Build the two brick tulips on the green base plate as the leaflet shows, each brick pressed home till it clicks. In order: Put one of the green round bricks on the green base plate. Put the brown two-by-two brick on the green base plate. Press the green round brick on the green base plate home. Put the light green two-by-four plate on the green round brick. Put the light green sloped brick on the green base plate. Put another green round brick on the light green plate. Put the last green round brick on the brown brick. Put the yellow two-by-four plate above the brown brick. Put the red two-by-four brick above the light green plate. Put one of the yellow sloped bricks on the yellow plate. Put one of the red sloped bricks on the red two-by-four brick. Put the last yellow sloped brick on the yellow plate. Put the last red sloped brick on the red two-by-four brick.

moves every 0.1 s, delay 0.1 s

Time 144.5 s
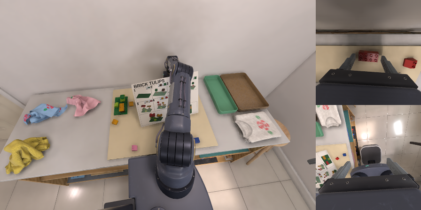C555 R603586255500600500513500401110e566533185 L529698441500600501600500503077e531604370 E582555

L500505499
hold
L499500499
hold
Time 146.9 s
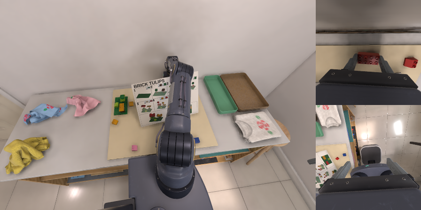C555 R603586255500600500513500401110e566533185 L528695440500600501600500502062e531598369 E582555

L463487491
L458491489
L457492487
L458493486
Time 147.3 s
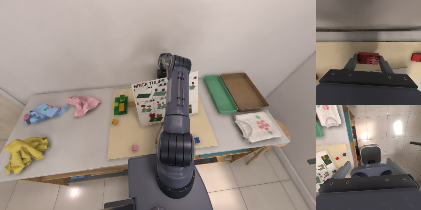C555 R603586255500600500513500401110e566533185 L513689437500600500600500502062e524590368 E582555

L456494486
L455494487500503500500
L454494489500506500500
L455493489500509500500
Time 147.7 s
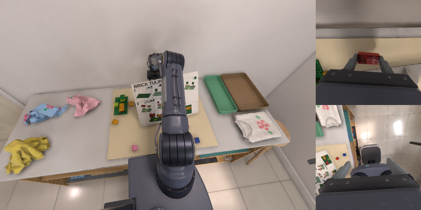C555 R603586255500600500513500401110e566533185 L495687431500600500600500499062e514586367 E582555

L454491486500511500500
L455490485500512500500
L456490485500512500500
L460491487500513500500
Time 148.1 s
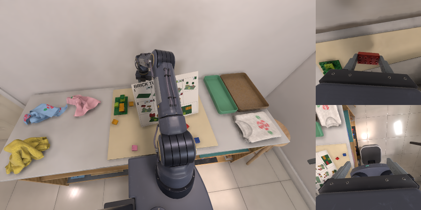C555 R603586255500600500513500401110e566533185 L476684426500600500599500483062e504584365 E582555

L466494487500514500500
L475496489500516501500
L482496490500517500500
L487496491500517500500
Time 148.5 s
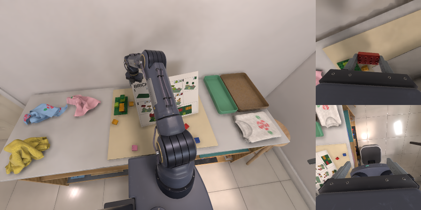C555 R603586255500600500513500401110e567533185 L464682422500600501592501462062e497582363 E582555

L486496491500518500500
L485496491500518500500
L485497491500518500500
L485497491501518500500
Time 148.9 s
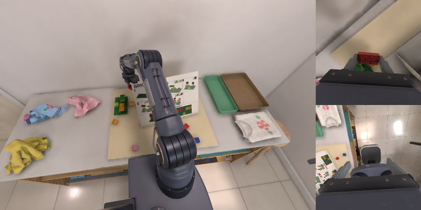C555 R603586255500600500513500401110e567533185 L458681418500600500579500439062e493581361 E582555

L484497492501518500500
L484496492500518500500
L484497491500517500500
L485498490500517500500
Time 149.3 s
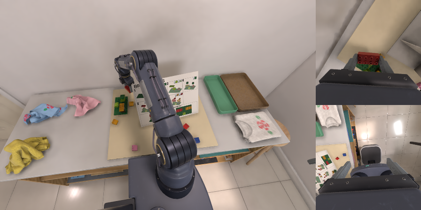C555 R603586255500600500513500401110e567533185 L451680415500600501560500420062e488580359 E582555

L486500490500517500500
L486502490500518500500
L487503490500518500500
L487503490500518501500
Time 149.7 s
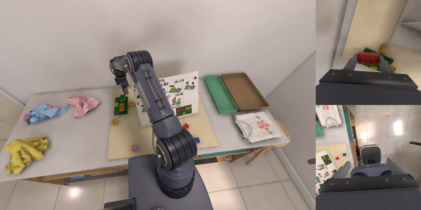C555 R603586255500600500513500401110e567533185 L445680411500600501538500407062e484580357 E582555

L487504490500517501500
L490506492500515500500
L492509494500512500500
L495511497500507500500
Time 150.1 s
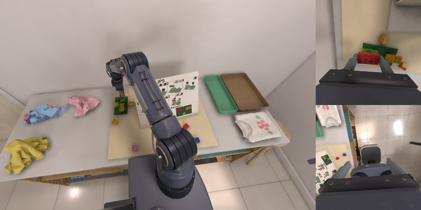C555 R603586255500600500513500401110e567533185 L440683407500600500514500401062e480581356 E582555

L499511499
L500506500
hold
hold
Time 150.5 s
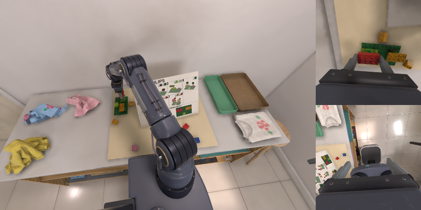C555 R603586255500600500513500401110e567533185 L440687407500600500510500401062e480583356 E582555

hold
L500499498
L501500497
L501500497
L501499497
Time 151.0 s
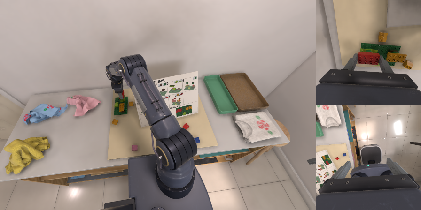C555 R603586255500600500513500401110e567533185 L440687407500600500510500401062e480583356 E582555

L500499498
hold
hold
L500500500
L500502500
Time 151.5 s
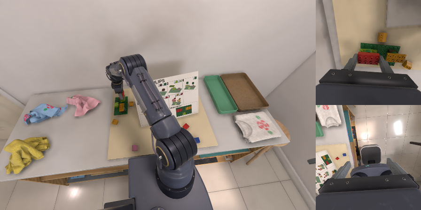C555 R603586255500600500513500401110e567533185 L440687406500600500511500401062e480583356 E582555

hold
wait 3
L499502499
L499503499
L499505499
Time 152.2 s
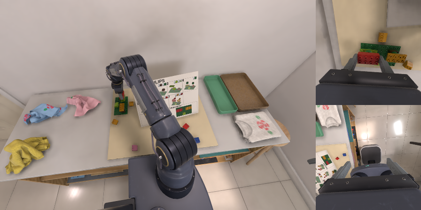C555 R603586255500600500513500401110e567533186 L440687407500600500510500401062e479584357 E582555

L500506499
L499507499
L499507499
L499508500
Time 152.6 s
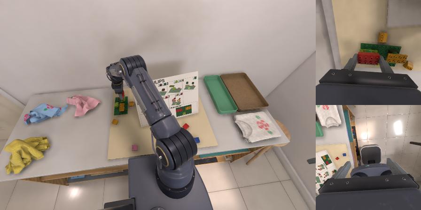C555 R603586255500600500513500401110e567533186 L440688407500600500510500401062e479585357 E582555

L500509500
L500511500
L500512500
hold
hold
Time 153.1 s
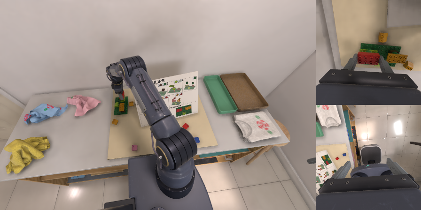C555 R603586255500600500513500401110e566533186 L440688408500600500510500401062e479585358 E582555

L499509500
L499506500
L499504500
L499502500
L500500499
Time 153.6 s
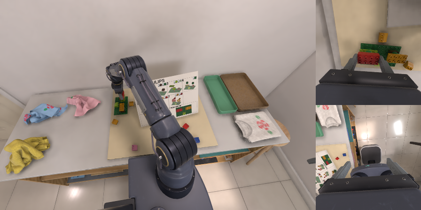C555 R603586255500600500513500401110e567533186 L440688407500600500510500401062e479584357 E582555

L500499499
L500498499
L500497499
hold
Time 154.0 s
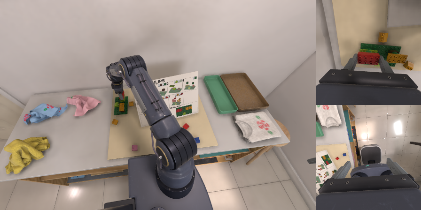C555 R603586255500600500513500401110e567533185 L440688407500600500511500401062e479584356 E582555

hold
hold
L496499498
L494499497
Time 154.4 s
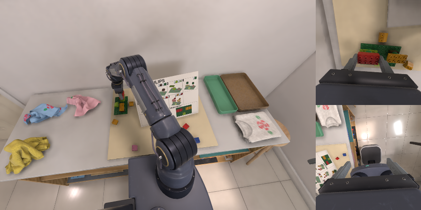C555 R603586255500600500513500401110e567533185 L439688407500600500510500401062e479584356 E582555

L495500497
L498501498500500500514
L499501499
hold
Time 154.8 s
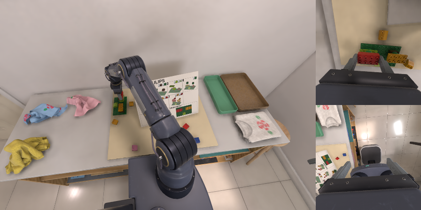C555 R603586255500600500513500401110e567533185 L438688406500600500510500401065e478585356 E582555

hold
hold
hold
L500495499
L500490499
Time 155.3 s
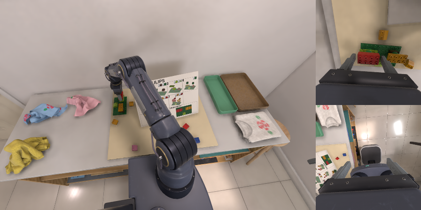C555 R603586255500600500513500401110e567533185 L438688406500600500510500401076e478584356 E582555

L500485499
L502482499500499500496
L503485500500493500500
L503491500500487501492
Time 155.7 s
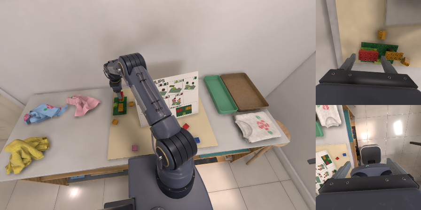C555 R603586255500600500513500401110e567533185 L438681406500600500514500401076e480580355 E582555

L504496500499483501500
L504497500499482501488
L504498499500483501500
L504499499500482501496
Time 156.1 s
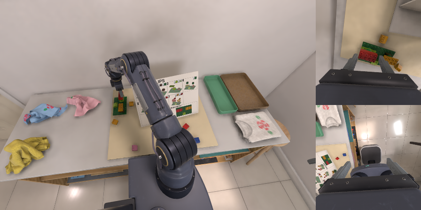C555 R603586255500600500513500401110e567533185 L440680407498600499539500408064e483579356 E582555

L504499499499482501500
L505499500499482501496
L504499500499483501500
L504498500499483501496
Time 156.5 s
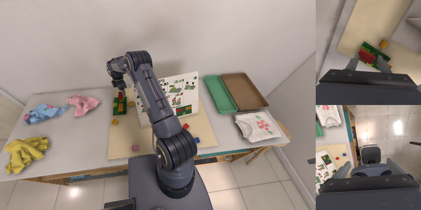C555 R603586255500600500513500401110e567533185 L442680407497600497562500421056e486579358 E582555

L504498499499483501500
L504499499499482502497
L505499498499482501500
L506499497499482501500
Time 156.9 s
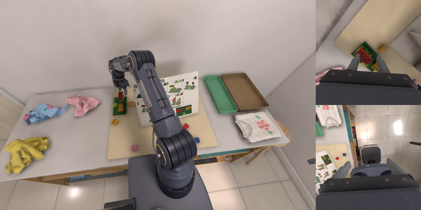C555 R603586255500600500513500401110e567533185 L443680407496600495580500440049e488580359 E582555

L507499495498482501500
L508500495498483501500
L507501494498483500500
L507501494498483500497
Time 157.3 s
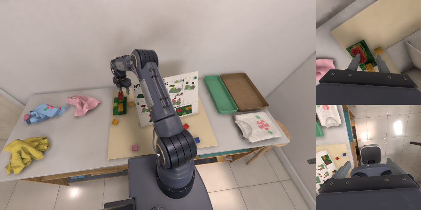C555 R603586255500600500513500401110e567533185 L446680406497600491593500463049e491579360 E582555

L507501493497483501500
L509501493497482501500e510503505
L509500493497482500497
L508500493498483500500
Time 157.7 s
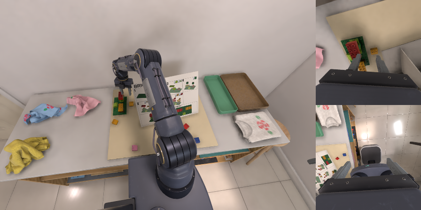C555 R603586255500600500513500401110e566533185 L450681403499599487599500488045e494580362 E582555

L508501493498483501500
L508503494498484501500
L507510495498488500500
L505518495
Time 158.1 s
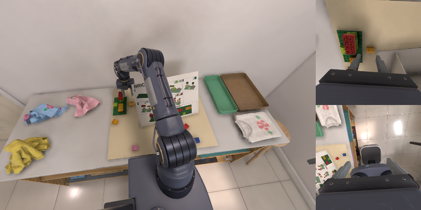C555 R603586255500600500513500401110e566533185 L453683401501599484599500510045e496581363 E582555

L503521495500498500500
L503520496
L502516496500500500500
L501511497
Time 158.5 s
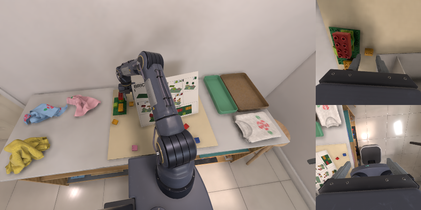C555 R603586255500600500513500401110e567533185 L454692399501599483599501512045e496585364 E582555

L500505498
hold
hold
L500501499
L500504498
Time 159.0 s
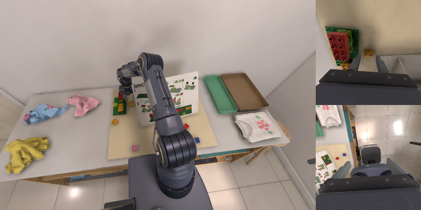C555 R603586255500600500513500401110e567533185 L454694399501599483599501512045e496587364 E582555

L501509498
L501512497500501500500
L501513497
L500512497
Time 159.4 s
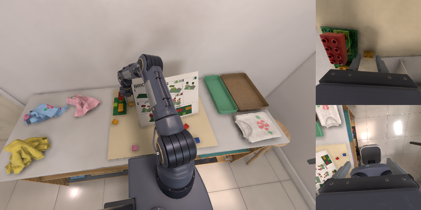C555 R603586255500600500513500401110e567533185 L455699398501599483599501511045e495589365 E582555

L500509498
L500506498
hold
L500500499
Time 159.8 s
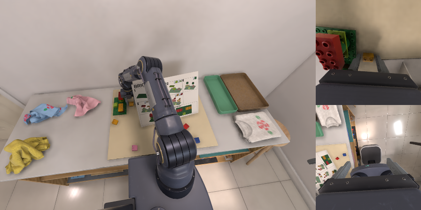C555 R603586255500600500513500401110e567533185 L455702398501599483599501511045e495591365 E582555

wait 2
L500499499500500500460
L500499499500500500460
L499499499500500500460
hold
L500499499500500500465
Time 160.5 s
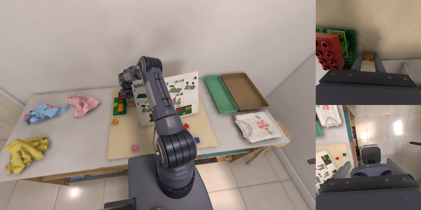C555 R603586255500600500513500401110e567533185 L455702398501599483599501511031e495591365 E582555

L500499499
hold
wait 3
L500496499
L500492500
